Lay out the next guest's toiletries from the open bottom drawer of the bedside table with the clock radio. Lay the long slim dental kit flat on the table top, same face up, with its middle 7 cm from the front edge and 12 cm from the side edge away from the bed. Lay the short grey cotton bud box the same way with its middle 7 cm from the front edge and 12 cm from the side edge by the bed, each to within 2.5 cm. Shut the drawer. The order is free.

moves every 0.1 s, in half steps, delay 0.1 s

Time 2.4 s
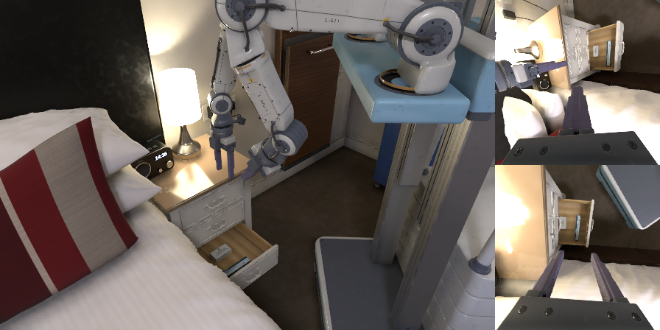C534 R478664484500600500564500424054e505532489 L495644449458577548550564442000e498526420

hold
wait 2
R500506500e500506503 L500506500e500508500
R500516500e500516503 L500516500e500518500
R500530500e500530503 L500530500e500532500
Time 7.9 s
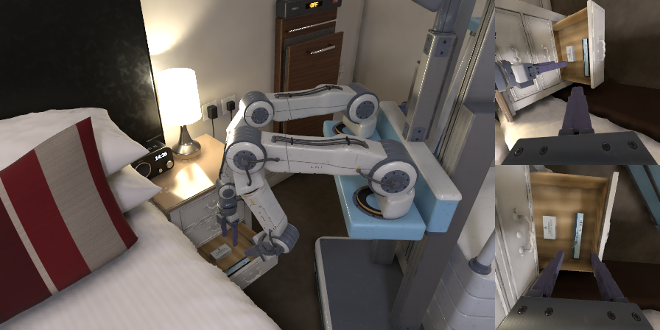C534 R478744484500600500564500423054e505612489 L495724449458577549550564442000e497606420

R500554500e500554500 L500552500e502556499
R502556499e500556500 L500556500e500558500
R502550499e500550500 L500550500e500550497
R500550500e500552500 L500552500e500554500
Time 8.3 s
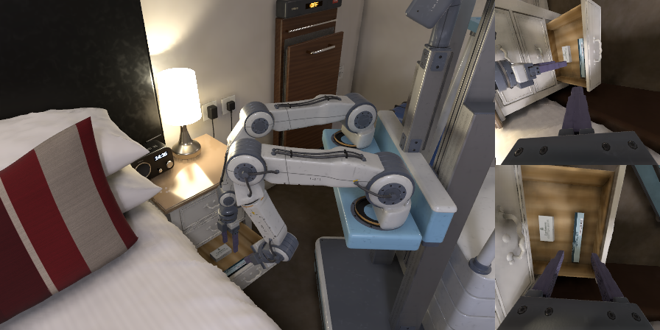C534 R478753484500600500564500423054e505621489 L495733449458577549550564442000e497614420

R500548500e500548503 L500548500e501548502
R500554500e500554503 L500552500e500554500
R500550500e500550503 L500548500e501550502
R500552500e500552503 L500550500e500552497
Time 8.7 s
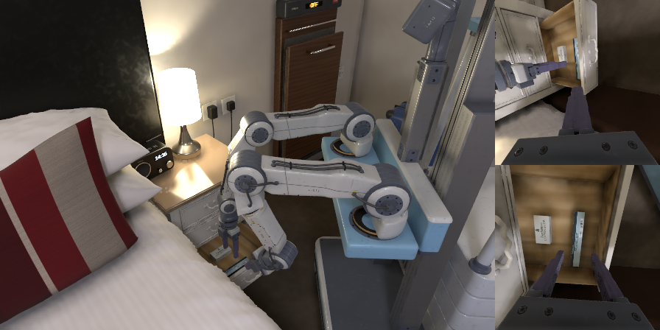C534 R478761484500600500564500423054e505629489 L495741449458577548550564442000e497622420

R500550500e500550503 L500550500e502554499
R500544500e501546502 L500546500e502548499
R500534500e501536502 L500536500e502536499
R500522500 L500522500
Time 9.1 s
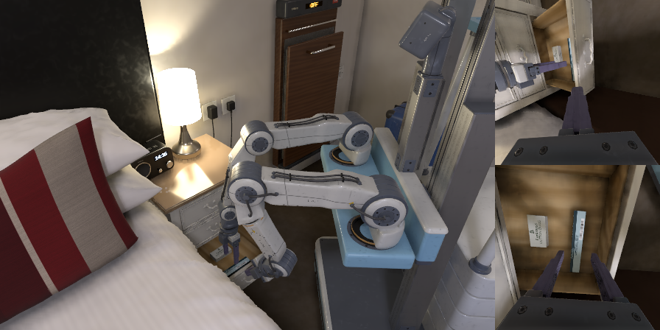C534 R478768484500600500564500423054e505636489 L495748449458577549550564442000e497630420

hold
R500504500
hold
hold
hold
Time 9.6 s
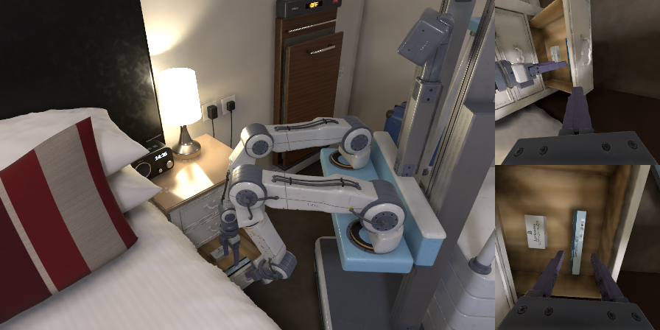C534 R478769484500600500564500423054e505637489 L495749449458577548550564442000e498631420

R500518500
R500538500
R500558500499500498500
R500568500
R498564501
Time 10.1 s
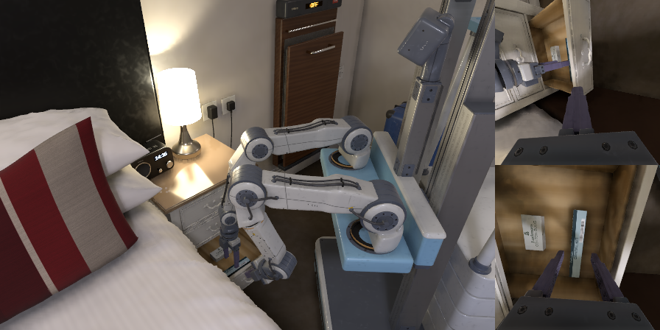C534 R478775484500600500564500424054e505645489 L495749449458577548550564442000e498631420

R500554500
R500542500
R500538500
R500534500
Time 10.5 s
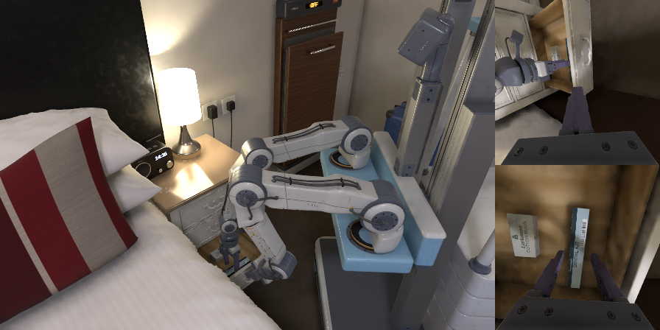C534 R478784484501600500564500423054e505653490 L495749449458577548550564442000e498631420

R500530500
R501520502
hold
hold
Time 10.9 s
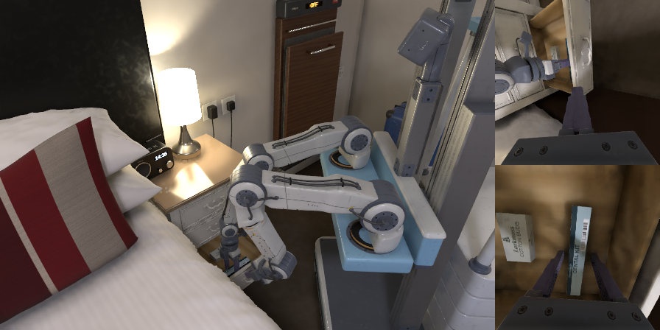C534 R478788484501600500564500423054e506657490 L495749449458577548550564442000e498631420

R500500500498500501470
hold
hold
hold
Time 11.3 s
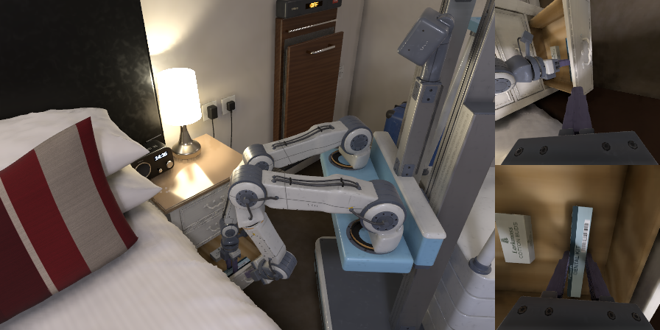C534 R478788484500600499564499424029e506657490 L495749449458577548550564442000e498631420

R500496500
R500476500
R500448500500500500490
R501412502
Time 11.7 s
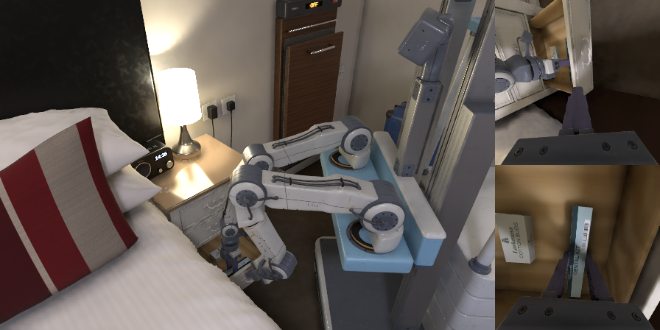C534 R478787484500600499564499423029e505654490 L495749449458577548550564442000e498631420

R504382505
R511364515
R518356524502500499500
R525356531
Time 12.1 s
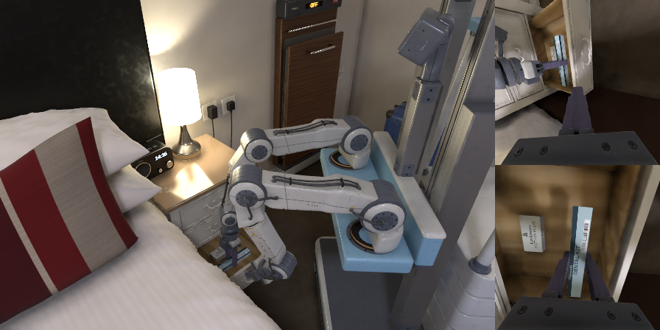C534 R479769485500600499564500424029e505633491 L495749449458577549550564442000e498631420

R529356536
R530356538
R530356538 L500500503
R530356538 L493502520501502502500
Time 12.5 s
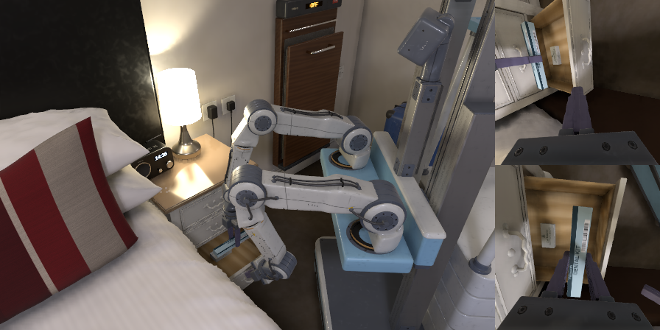C534 R483746490500600500564500423029e510611495 L495749449458577549550564442000e498631420

R531356539 L484506542500506503500
R528358542 L473514572499510506500
R526358543500498497500 L464518596499514506500
R519358546 L455522615500514507500
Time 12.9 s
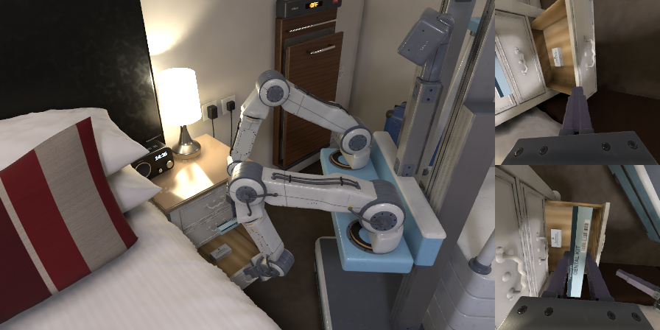C534 R488723497500600500564500424029e522591501 L492751456458576550547565440000e499632430

R511358549 L452522624502512506500
R503360555 L450522628503508508500
R497364560 L450522628506506508500
R483376575500500500500 L450526628509502508500
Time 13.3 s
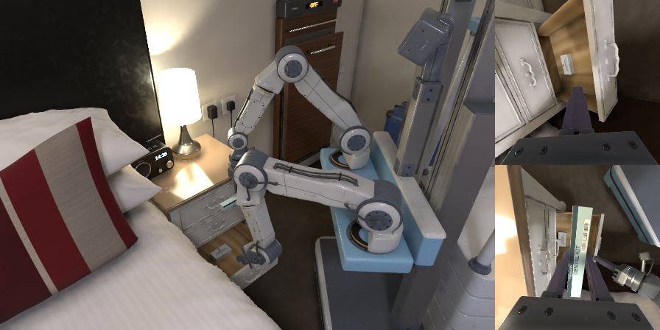C534 R490700505500600500565500424029e536577506 L484754476459574553540567438000e503635447

R467394591 L448532625510498507500
R449426607 L445546617512494506500
R438460618 L442560607514490505500
R433496618 L443574589514488505500
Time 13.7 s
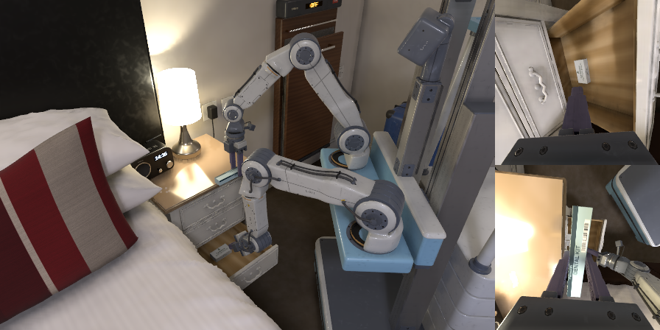C534 R484684519500600499565499424029e540575513 L476760495456569557538572442000e509645458

R434522610 L447580573514486505500
R452540583 L457570554512488503500
R471548551 L467554536511488502500
R485538523 L480534520
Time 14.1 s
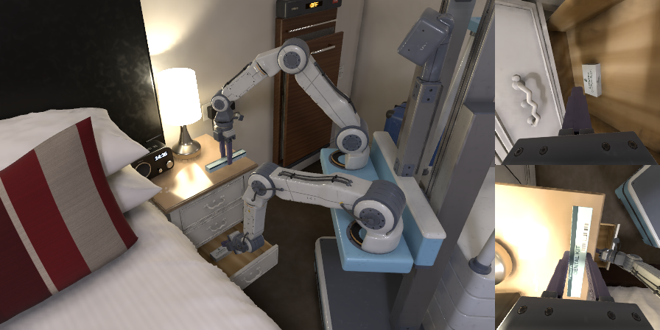C534 R475687535501600499565499424029e532582521 L468772507451564558540577450000e513661461

hold
hold
R500502500
hold
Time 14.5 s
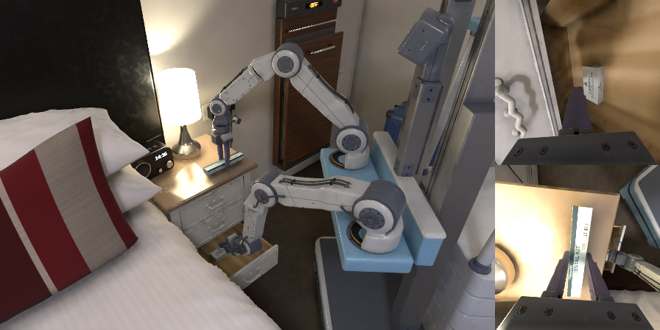C534 R473691537500600500565500424029e530584522 L466775509449563559542578453000e514664461

hold
R500504500500498500500 L492510509
R500510500 L481522519
R502514499501498502500 L472534530498502501500
R502512499 L469538535
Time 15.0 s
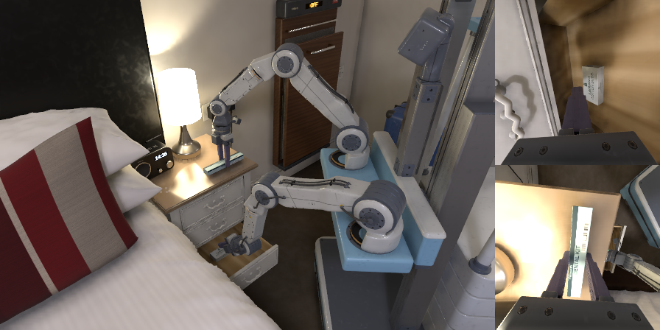C534 R473692537500600500566500425029e530584522 L464777510449563559542578453000e515668460

R500510497 L470536534
R499508498500500500500 L472532530
L477528527
R500504500500500500521 L481524521
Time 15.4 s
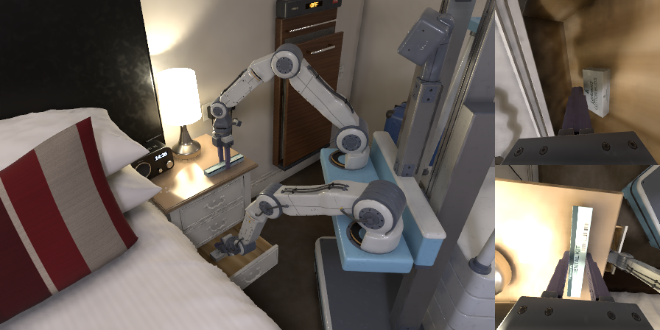C534 R474694537500600500566500425029e530585522 L459783516449563559541578452000e519678459

L486516515
hold
L497502502
L502500499
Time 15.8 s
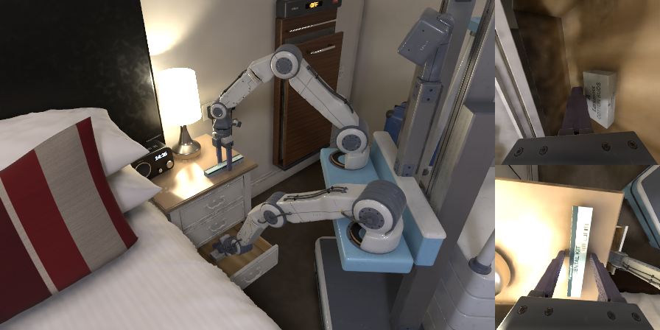C534 R474694537500600500566500425050e529585522 L457786518449563559541578452000e521683458

R502494499 L507500492498500497500
R502486499 L514498482491500492500
R500480500 L528498467485500486500
R500476500 L540498453479500481500
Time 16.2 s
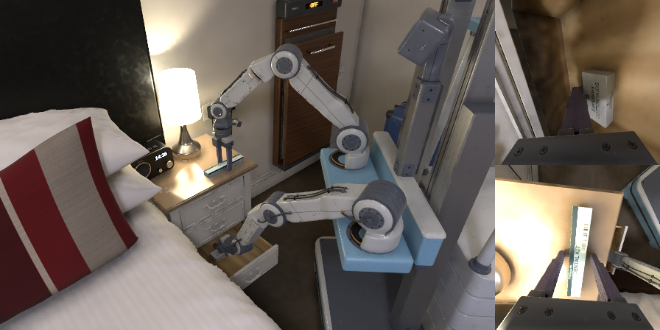C534 R474693537500600500566500425050e530584521 L459785517450565557542576450000e519679459

R502474496 L552500439473500477500
R506470491 L558500433472500476500
R511466482 L561502431472500476500
R517462473500500500505 L559502432472500476500
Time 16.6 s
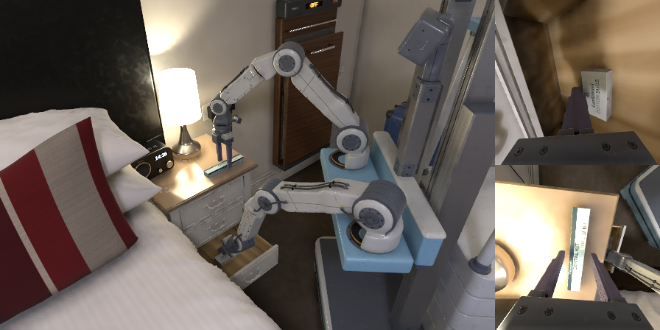C534 R474689536500600500566500425050e533582520 L466785508459578547551563441000e515666461

R524462462 L552502442475500479500
R532468449 L542498452480500483500
R541476435 L530480466
R551486421 L519454476
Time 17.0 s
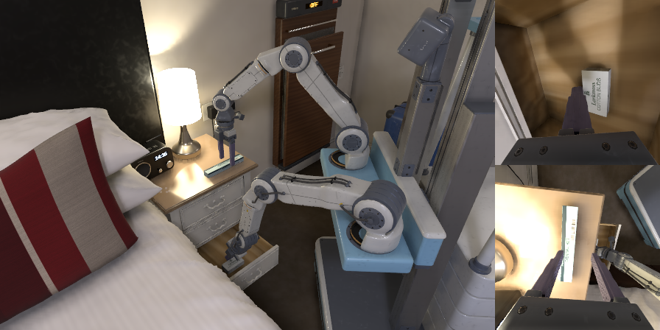C534 R478683530499600500566501425055e538577516 L474785498468587537557549434000e513659462

R559492407 L516424471501500502500
R563502397499500498504 L516402458506500505500
R560524392 L521392440510500510500
R552552395 L523390426514500512500
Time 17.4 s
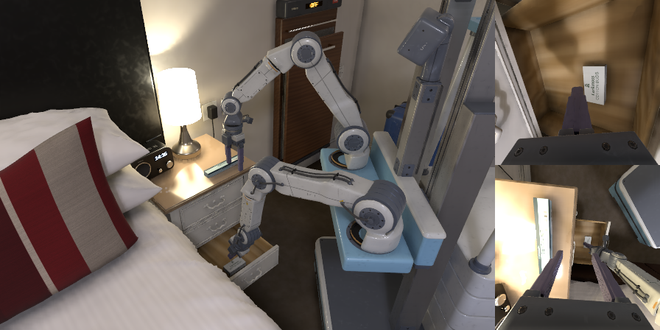C534 R487682515499600500566501425059e545572509 L477774493467587537557550434000e510644460

R532584412 L528400410516500515500
R512610432500500500504 L533418396519500516500
R496628451 L539446384519500516500
R486636463 L542474378518500514500
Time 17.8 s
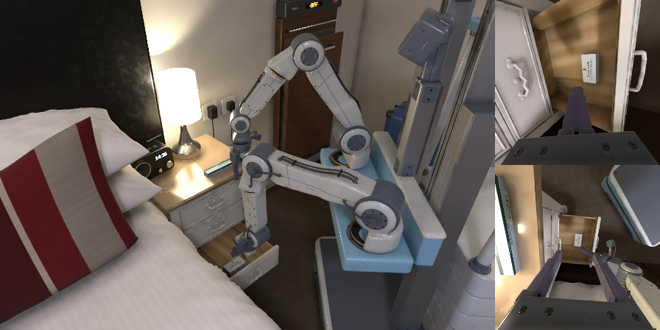C534 R492695501500600501566500425063e537577503 L482758479461580545552559439000e505633449

R480638470 L545502375518500514500
R478638474498500501504 L543524379518500514500
R478638474 L530556409514500512500
R479640475 L516580444510500510500
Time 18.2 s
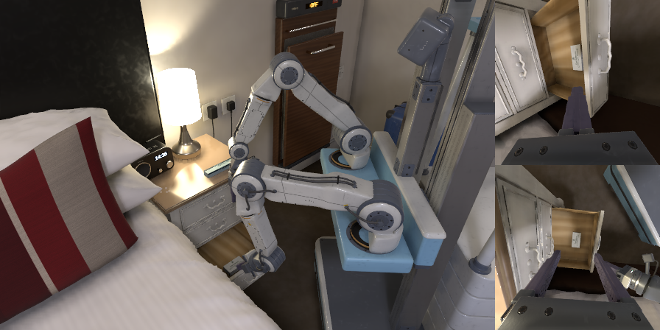C534 R489717496500600500566500425067e522591499 L488758459455573552547569445000e497643427

R481640477 L502586476
R480640480 L496572495
R481640484 L496546501
R481640487500500500505
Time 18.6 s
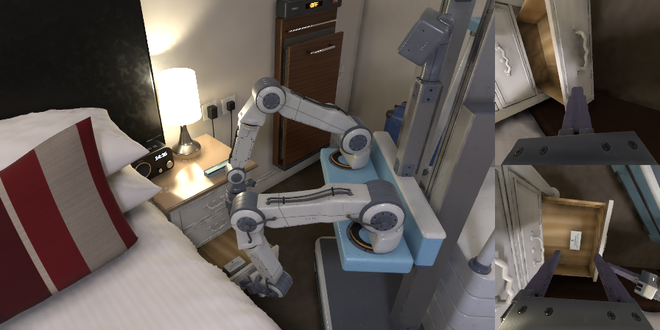C534 R486740493500600500566500425067e511610496 L489771455452569554545572447000e498657422

R480638490
R481628491500500500497
R486606495
R490580497
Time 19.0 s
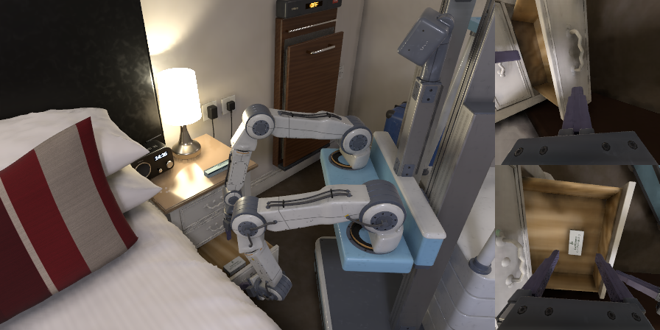C534 R482761491501600500566500425069e505630494 L489773455452569554545572447000e498658423

R494548499500500503500
hold
hold
hold
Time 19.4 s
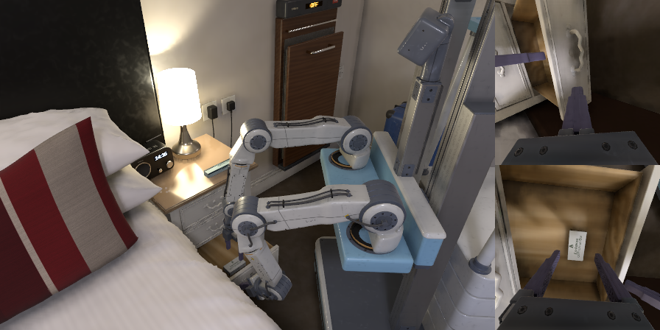C534 R481769491500600500566500425069e504636494 L489773455452569554545572447000e498658423

hold
hold
hold
R500518500
R498536501
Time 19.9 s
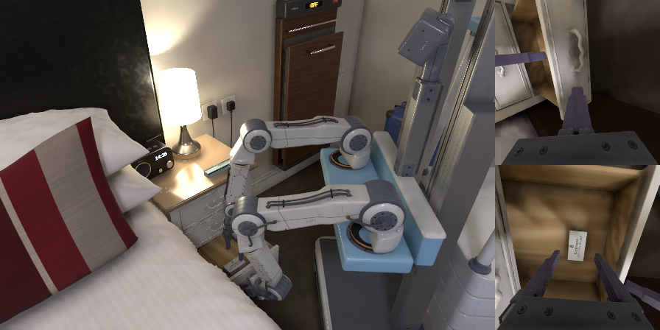C534 R481770491500600500566500425069e504636494 L489773455452569554545572447000e498658423

R498558501
R498566501500502500500
R498562501
R500552500
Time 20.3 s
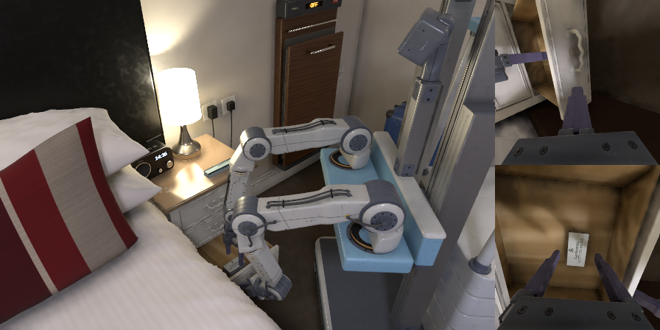C534 R481779491500600500565500424069e504646494 L489773455452569554545572447000e498658423

R498542501
R500536500
R500534500
R500528500
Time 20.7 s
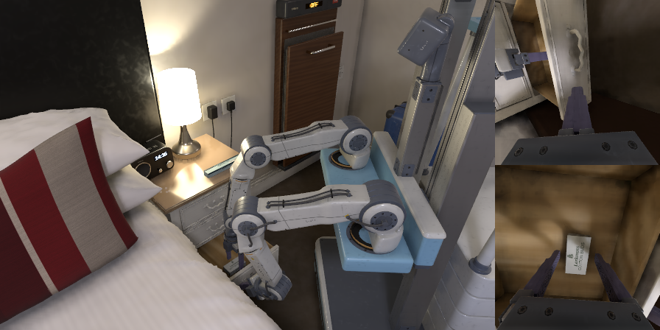C534 R481786491500600500565500424069e504652495 L489773455452569554545572447000e498658423

R500520500
hold
hold
R499500498500500500470
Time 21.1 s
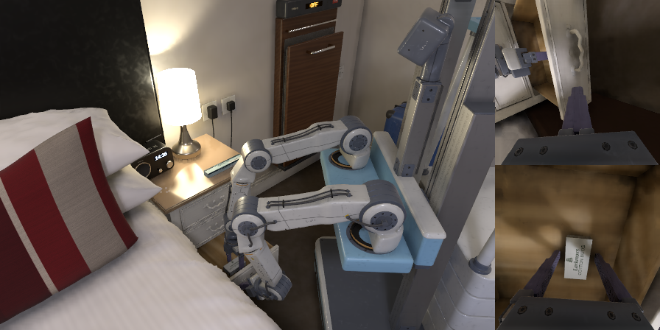C534 R481788491500600500565500424069e504655495 L489773455452569554545572447000e498658423

hold
hold
R500500500
R500500500500500500492
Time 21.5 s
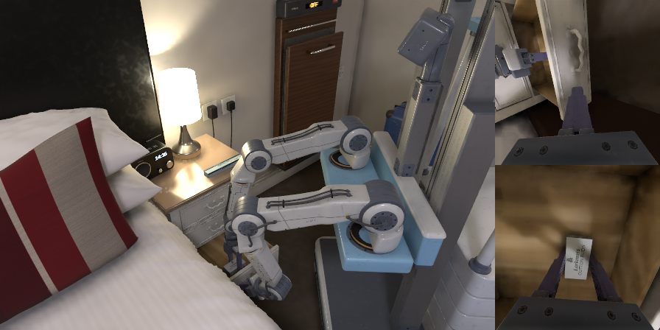C534 R481788491500600500565500424044e504655494 L489773455452569554545572447000e498658423

hold
R500496500
R500476500
R500448500
R497412500
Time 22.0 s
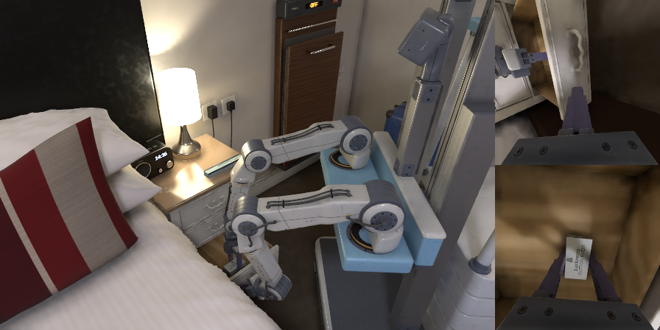C534 R481787491500600500565500424043e504652494 L489773455452569554545572447000e498658423

R496384498
R490366493
R485358486
R479356481
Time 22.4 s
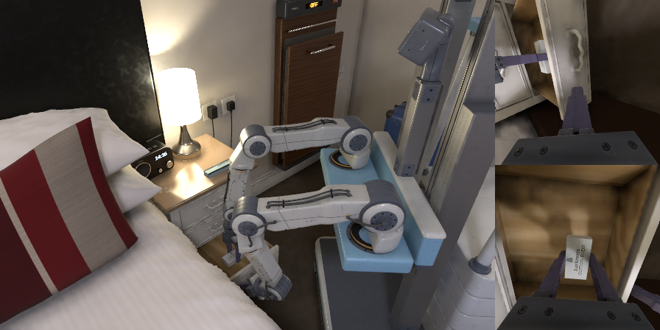C534 R480769490499600500565500424043e504633494 L489773455452569554545572447000e498658423

R477354479
R476354478
R475354476
R475354476
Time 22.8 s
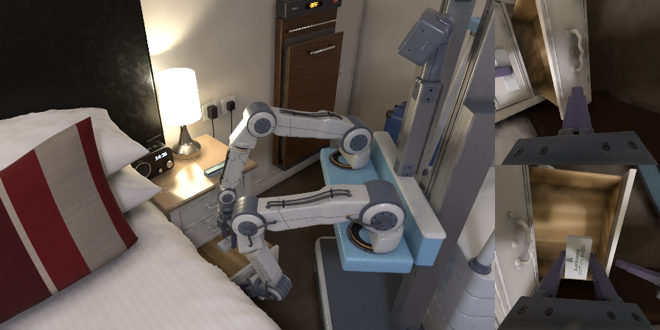C534 R476746487500600500565500424043e510614493 L489773455452569554545572447000e498658423

R473354477
R471354481
R468356484
R464356492
